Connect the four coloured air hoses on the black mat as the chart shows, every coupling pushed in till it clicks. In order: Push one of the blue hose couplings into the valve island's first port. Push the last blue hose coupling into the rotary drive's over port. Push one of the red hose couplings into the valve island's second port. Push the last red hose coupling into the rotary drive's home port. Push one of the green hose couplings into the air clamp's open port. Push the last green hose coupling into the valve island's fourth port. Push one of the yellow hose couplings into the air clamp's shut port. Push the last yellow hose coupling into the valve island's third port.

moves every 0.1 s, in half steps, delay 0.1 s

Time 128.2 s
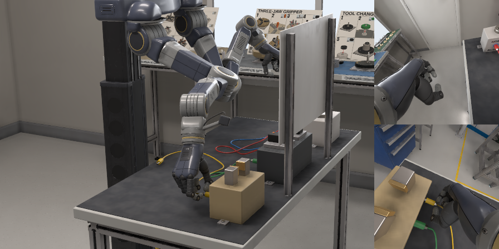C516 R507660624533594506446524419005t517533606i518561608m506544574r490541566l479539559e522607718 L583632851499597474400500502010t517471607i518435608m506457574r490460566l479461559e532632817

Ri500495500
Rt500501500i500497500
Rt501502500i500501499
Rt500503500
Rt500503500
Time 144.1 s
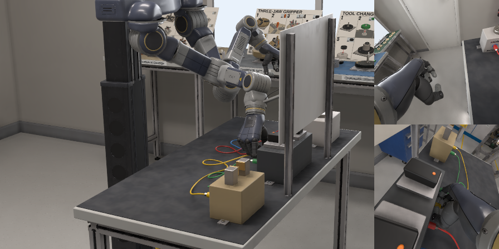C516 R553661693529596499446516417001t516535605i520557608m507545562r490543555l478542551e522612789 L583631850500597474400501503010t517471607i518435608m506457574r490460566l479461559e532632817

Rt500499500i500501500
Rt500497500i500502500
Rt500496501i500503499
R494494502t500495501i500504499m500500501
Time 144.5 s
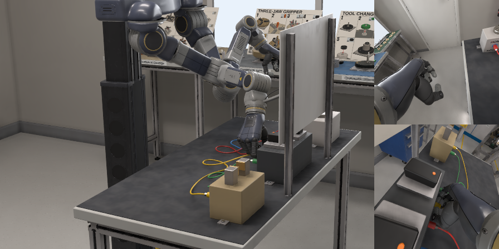C516 R553660693529596499446516417004t516534606i519559608m507545562r490543555l478542551e522612789 L583631850500597474400501503010t517471607i518435608m506457574r490460566l479461559e532632817

R489470504i500506500m500499505r500499502l500499501
R476446511497498499500t501498500i499504501m500499506r500498506l500499504e501478519
R451442528493490494500t502500500m500500506r500499504l501498504
R427448543493484492500i499500500m500500506r500499507l501498506
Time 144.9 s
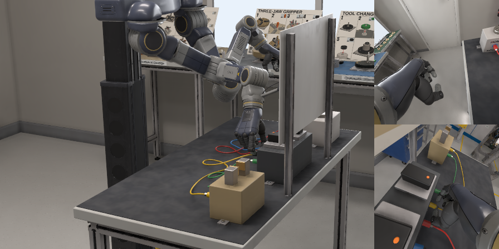C516 R550654694529596499446515417011t516529606i519565608m507544566r490542558l478541552e522610791 L583631850500597474400501503010t517471607i518435608m506457574r490460566l479461559e532632817

R418446549494476496500t501500500m500500505
R421444545494470502500m500499504r500499505l500500503
R425444539496466506500m500499503r500500502l500500502
R431444537497464510500r500500502
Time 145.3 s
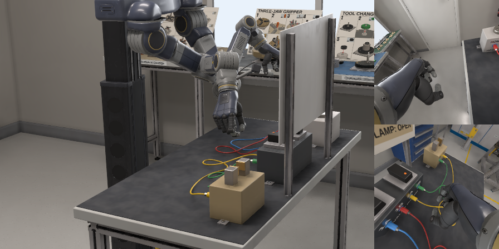C516 R534642704532595499462512408011t517529606i518565608m507544573r490541564l478540558e512611803 L583631851500597474400501503010t517471607i518435608m506457574r490460566l479461559e532632817

R439452532497468510500r500500501e489488517
R452460525498474507500
R472478515500486504500l501500501
R489494504
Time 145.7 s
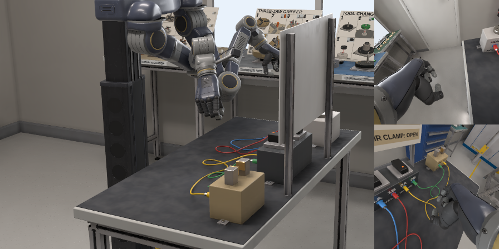C516 R521632711526596504484508402010t517529606i518565608m507543574r490540566l478539559e508609807 L583631850500597474400501503010t517471607i518435608m506457574r490460566l479461559e531632817

hold
hold
hold
hold
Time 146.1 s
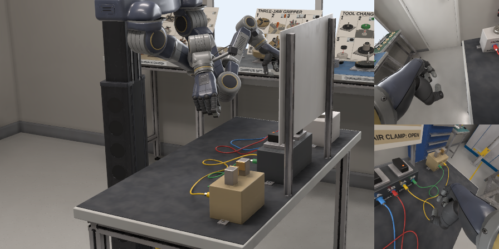C516 R520631712525597504486508401010t517529606i518565608m507543574r490540566l479539560e508609807 L583631850500597474400501503010t517471607i518435608m506457574r490460566l479461559e531632817

hold
hold
hold
hold
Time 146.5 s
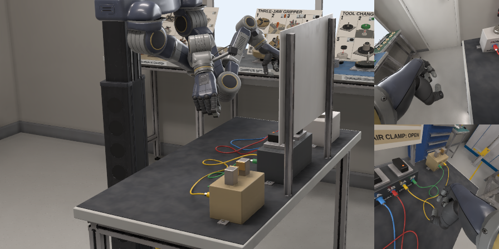C516 R520631712525597504485508401010t517529606i518565608m507543574r490540566l479539560e508609807 L583631850500597474400501503010t517471607i518435608m506457574r490460566l479461559e531632817

hold
hold
hold
hold
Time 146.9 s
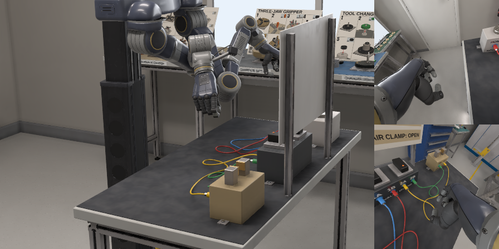C516 R520631712525597504485508401010t517529606i518565608m507543574r490540566l479539560e508609807 L583631850500597474400501503010t517471607i518435608m506457574r490460566l479461559e531632817

done
